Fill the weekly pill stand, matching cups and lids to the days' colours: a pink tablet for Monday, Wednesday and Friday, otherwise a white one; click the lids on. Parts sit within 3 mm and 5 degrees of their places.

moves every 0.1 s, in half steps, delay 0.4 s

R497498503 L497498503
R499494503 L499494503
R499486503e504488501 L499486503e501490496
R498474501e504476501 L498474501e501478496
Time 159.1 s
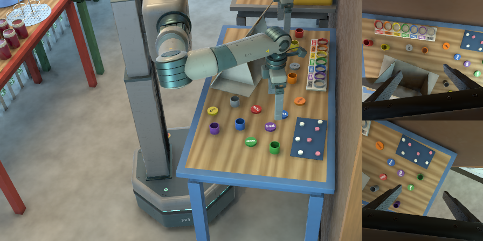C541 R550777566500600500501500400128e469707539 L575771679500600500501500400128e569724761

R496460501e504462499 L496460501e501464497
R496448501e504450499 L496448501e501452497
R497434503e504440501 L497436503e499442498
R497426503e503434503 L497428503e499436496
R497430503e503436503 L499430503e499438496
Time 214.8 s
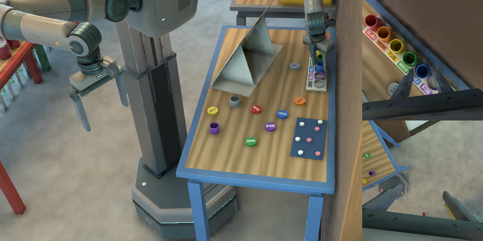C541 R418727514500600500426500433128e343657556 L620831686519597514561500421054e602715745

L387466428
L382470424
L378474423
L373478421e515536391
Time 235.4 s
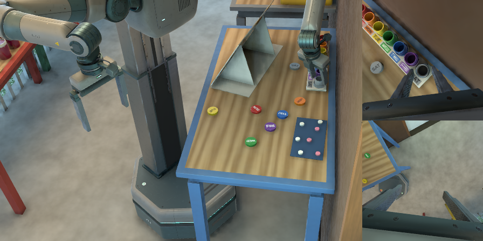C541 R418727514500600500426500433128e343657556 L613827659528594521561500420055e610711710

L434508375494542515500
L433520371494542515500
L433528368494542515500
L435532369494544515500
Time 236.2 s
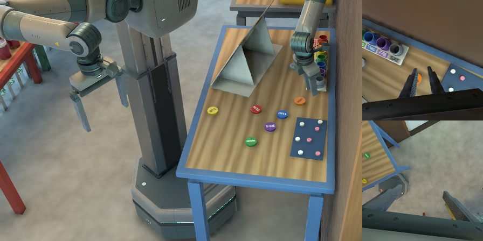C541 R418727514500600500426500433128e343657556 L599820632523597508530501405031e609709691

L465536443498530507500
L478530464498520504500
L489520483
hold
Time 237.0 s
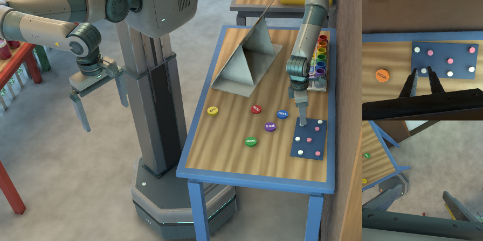C541 R417727514500600500426500433128e343657556 L584832602512599499488500401031e602717668

L497512503
L497516503
L498516501
L498512501
L500508503
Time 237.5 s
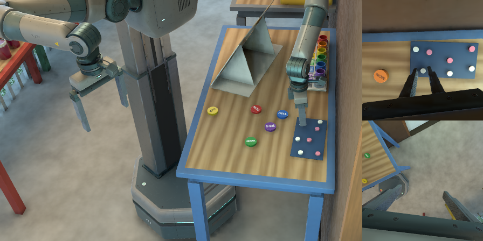C541 R417727514500600500426500433128e343657556 L584833602512599498487500401031e602717668

hold
hold
L500500503500500500470
hold
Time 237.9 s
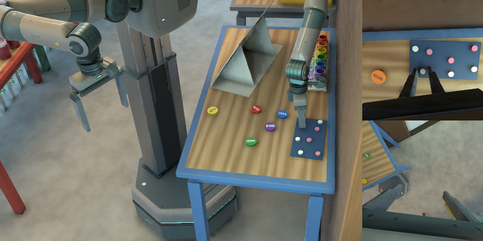C541 R417727514500600500426500433128e343657556 L583835602512599498487500401031e601719667

L497498503
hold
hold
hold
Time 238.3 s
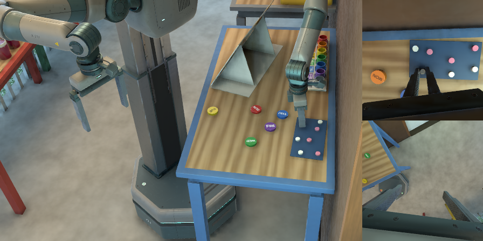C541 R417727514500600500426500433128e343657556 L583836602512599498487500401017e601719667

hold
L501490504
L503480513
L511470535
L519466563
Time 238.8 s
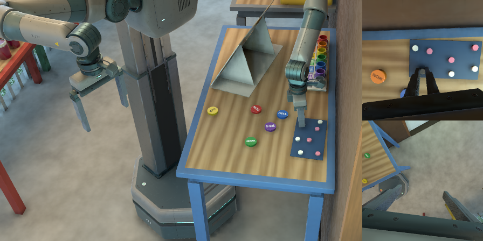C541 R417727514500600500426500433128e343657556 L583836602512599499487500401017e601719667

L530464592
L541466612
L550470625e534466615
L555476634e530464626
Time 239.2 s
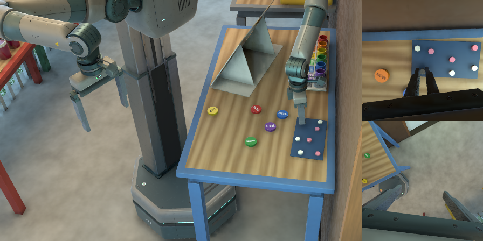C541 R417727514500600500426500433128e343657556 L584833604512599498487500401017e602718669

L555478637e523466630
L552482637501500502500e515474636
L552478637e505486650
L552478639e496490657
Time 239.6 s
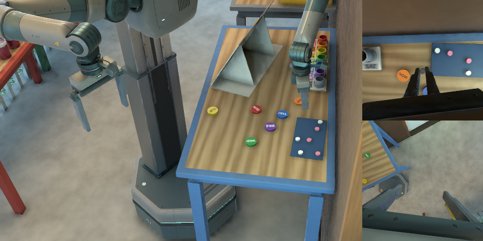C541 R418727514500600500426500433128e343657556 L590828621512599498487500401017e608713685

L551480642e488486657
L551484642e480482647
L549488642
L547492640e463488643
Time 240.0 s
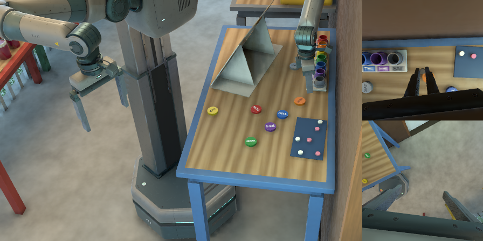C541 R417727514500600500426500433128e343657556 L599825643512599498487500401017e611708707

L547494643
L548496645
L551492645
L551488642
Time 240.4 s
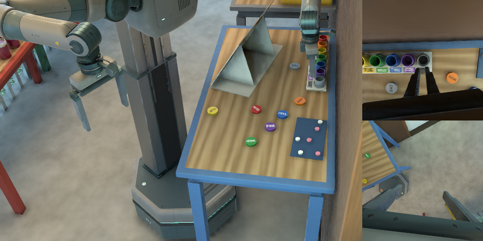C541 R418727514500600500426500433128e343657556 L607822665512599498487500401017e608706732

L550486641
L550486641
L552486639
L550486638
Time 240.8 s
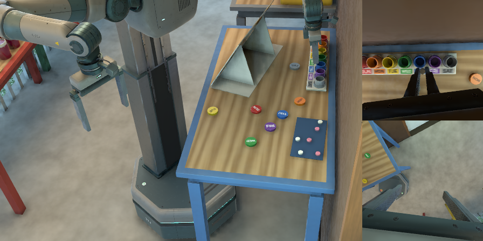C541 R418727514500600500426500433128e343657556 L615822688511599498487500401017e600704754

L550492638
L548498638
L544504625e456492544
L537508610e467500533
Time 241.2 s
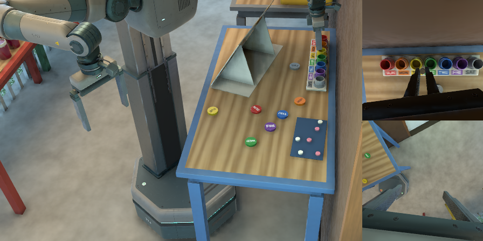C541 R418727514500600500426500433128e343657556 L623820710511599498487500401017e590701771

L530510579
L520510551
L510506528
hold
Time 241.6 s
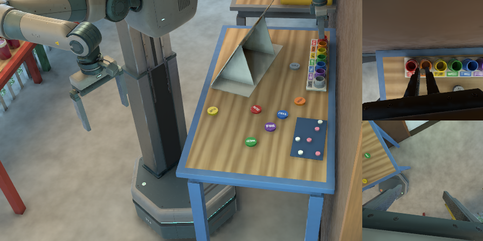C541 R418727514500600500426500433128e343657556 L630820731511599498487500401017e581698781

hold
hold
hold
hold
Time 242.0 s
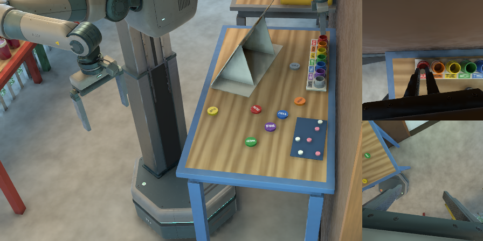C541 R418727514500600500426500433128e343657556 L634821739512599498487500401017e579698783

hold
L497498497
hold
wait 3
L499506498
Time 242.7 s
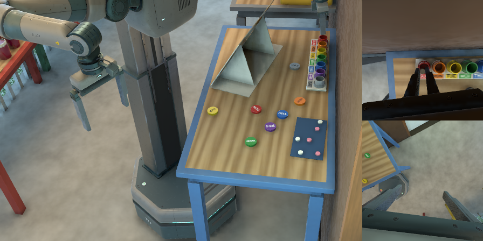C541 R418727514500600500426500433128e343657556 L634821739512599499487500401017e579698783

L502514496
L503520497
L504518499
L503514500
L502510499500500500515
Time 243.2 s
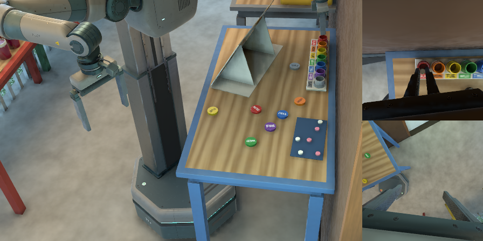C541 R418727514500600500426500433128e343657556 L634821739512599499487500401017e579698783

L499506498500500500510
hold
hold
hold
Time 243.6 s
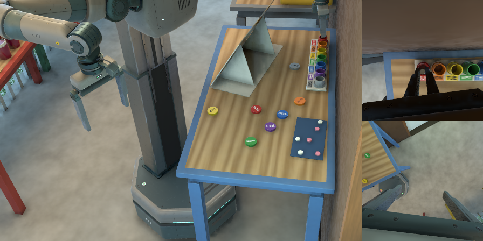C541 R418727514500600500426500433128e343657556 L634825738512599499487500401017e581699781

hold
hold
L497488497
L494478490
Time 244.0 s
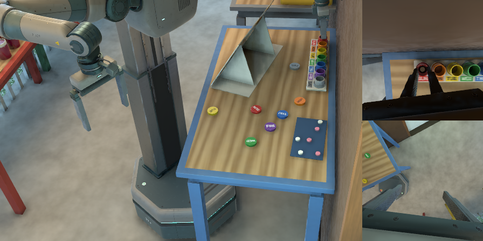C541 R418727514500600500426500433128e343657556 L635826738511599499487500401027e582699780

L487472459500502500500
L478472427
L469478395500502503500
L463482375500504503500
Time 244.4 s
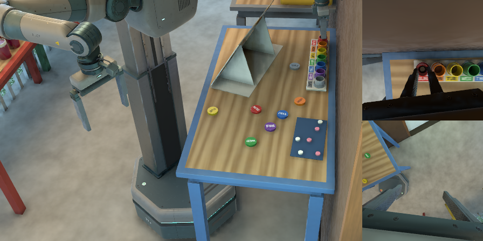C541 R418727514500600500426500433128e343657556 L635825738511599499487500401027e582699780

L455488363
L451494358500504503500
L452498355500504503500
L452502355501504504500
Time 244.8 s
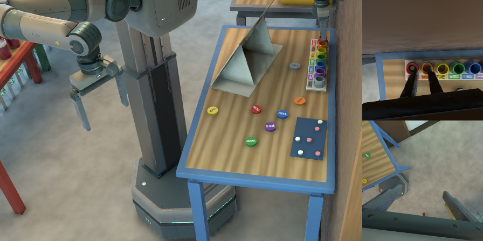C541 R418727514500600500426500433128e343657556 L631821726511599499486500401027e583699779

L453504354501504504500
L452504355500504506500
L450504357500506506500
L450504359501508507500
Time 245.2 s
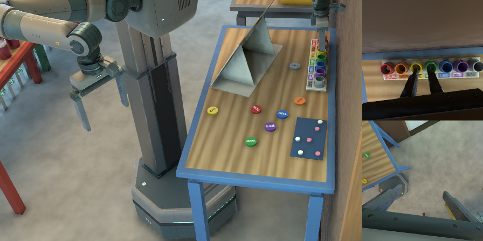C541 R418727514500600500426500433128e343657556 L624820704509600499484500401027e591701768

L449502358
L449502358500506506504
L449504355e533520362
L450510357500504503500e527522358
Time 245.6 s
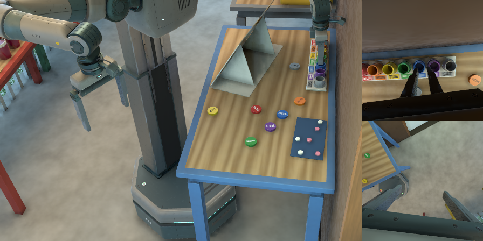C541 R418727514500600500426500433128e343657556 L618821683507600499482500402027e601704752

L453512354500504503500
L453514354
L450512354500504503500
L448510353
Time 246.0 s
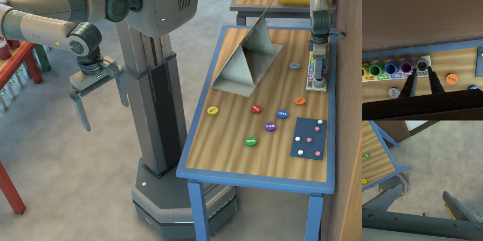C541 R418727514500600500426500433128e343657556 L610822657504600499479500402031e607708732

L446512355
L448514353498502501500e476528353
L452514355e469526354
L457512356498502501500
